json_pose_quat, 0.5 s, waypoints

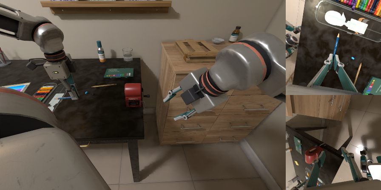R 549 186 120, 11 48 -87, -23 -84 -49, 63. L 347 580 76, 0 0 -100, 63 77 0, 6. Camera 245 58 448, 56 51 -65, 68 -73 0
{"right": {"position": [0.549, 0.186, 0.120], "rotation": [0.252, -0.959, 0.125, -0.023], "gripper": 0.063}, "left": {"position": [0.347, 0.580, 0.076], "rotation": [0.001, -0.337, -0.941, -0.002], "gripper": 0.006}}

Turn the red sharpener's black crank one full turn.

{"right": {"position": [0.582, 0.284, 0.080], "rotation": [0.494, -0.835, 0.238, -0.049], "gripper": 0.035}, "left": {"position": [0.390, 0.552, 0.092], "rotation": [0.001, 0.238, -0.971, -0.002], "gripper": 0.000}}
